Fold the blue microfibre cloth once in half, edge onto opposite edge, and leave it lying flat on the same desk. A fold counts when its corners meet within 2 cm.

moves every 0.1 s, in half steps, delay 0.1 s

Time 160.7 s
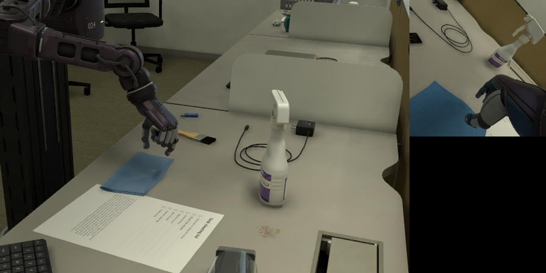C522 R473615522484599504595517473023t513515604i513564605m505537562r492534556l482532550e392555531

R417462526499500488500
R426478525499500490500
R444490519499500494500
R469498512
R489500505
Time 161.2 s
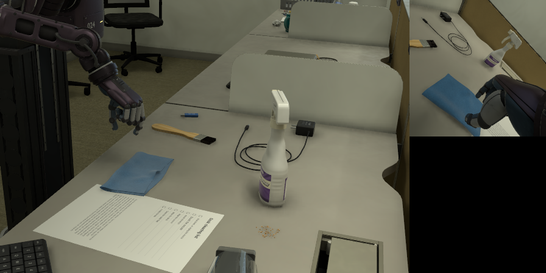C522 R458609526492600502596509472023t513515604i513564605m505537562r492534556l482532550e376546534

hold
hold
hold
R514520496499494494500t500496500i500504500
R527544491499486490500t500487500i500513500
R535568486497482488500
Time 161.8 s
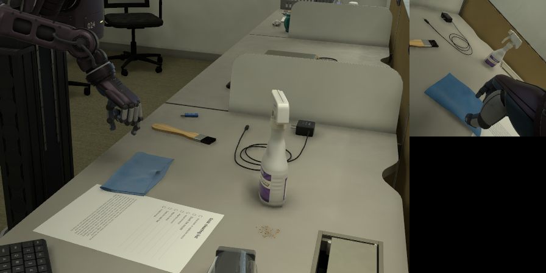C522 R459612526494600502597507475025t513513604i513565605m505537562r492534556l482532550e376547534

R535580486497482488500
R527576489
R517564494500496496500
R508546499
R502530502
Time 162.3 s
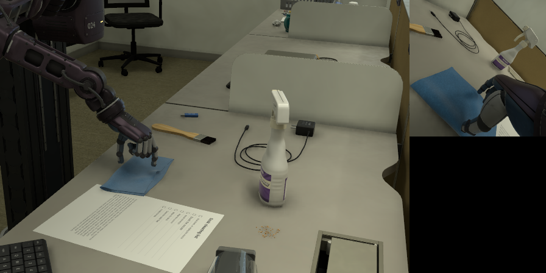C522 R466630523500600501599500485042t513502604i513576605m505537562r492534556l482532550e385555532

R500514502
R500504502
R500488500
R498472500
R490444501
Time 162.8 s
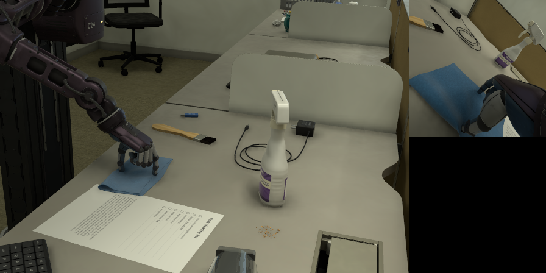C522 R466631522500600501599500485042t513502604i513576605m505537562r492534556l482532550e385555532

R482420500498502500500
R467408496500508504500
R459406491501514508500
R459420491501510508500e455474513
R467440492
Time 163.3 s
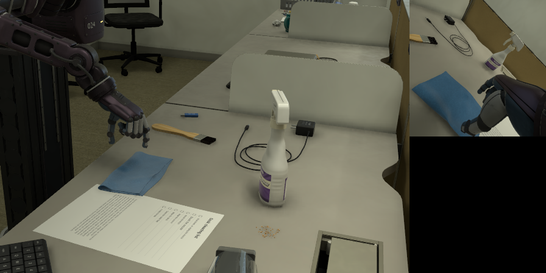C522 R458611521497600500598503478042t513502604i513577605m505537562r492534556l482532550e373545535

R481468496
hold
hold
hold
hold
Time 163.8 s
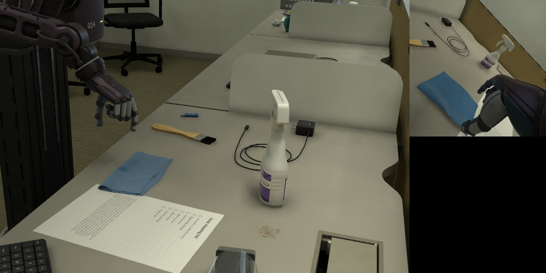C522 R455605520496600501597504478042t513502604i513577605m505537562r492534556l482532550e370544536

hold
hold
R502498502
hold
hold
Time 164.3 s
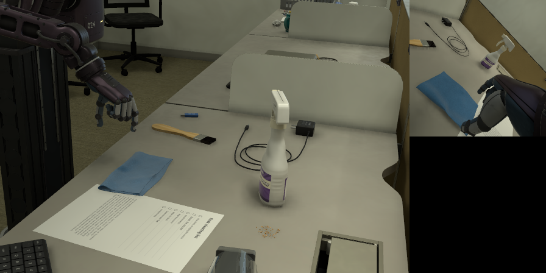C522 R455605520496600501597504478042t513502604i513577605m505537562r492534556l482532550e370544536

hold
hold
hold
hold
hold
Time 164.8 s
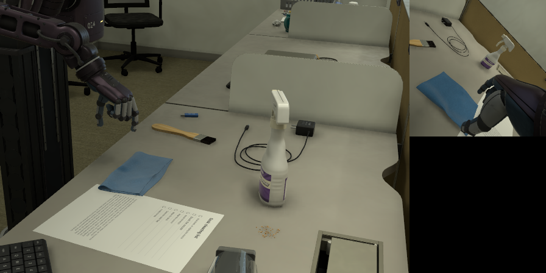C522 R455605520496600501597504478042t513502604i513577605m505537562r492534556l482532550e370544536

done
